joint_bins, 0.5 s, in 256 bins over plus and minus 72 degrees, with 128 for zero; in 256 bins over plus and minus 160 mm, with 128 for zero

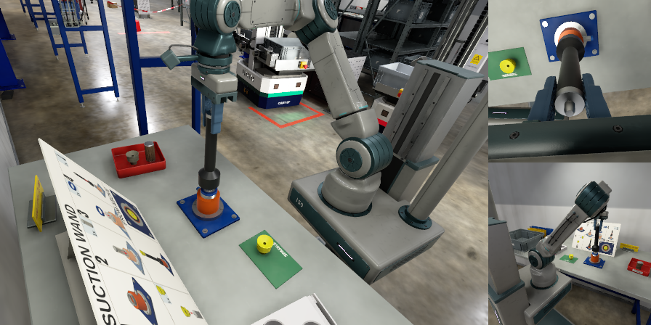R joints 84 43 102 101 -41 89 -163, 458 -133 282, 0 1 -100, 10 -99 -1, 28. Torso joints 445. Base. Camera 674 352 569, -44 -68 -59, -87 47 11

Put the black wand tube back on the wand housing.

128 129 127 130 127 126 128 1 128 128 128 128
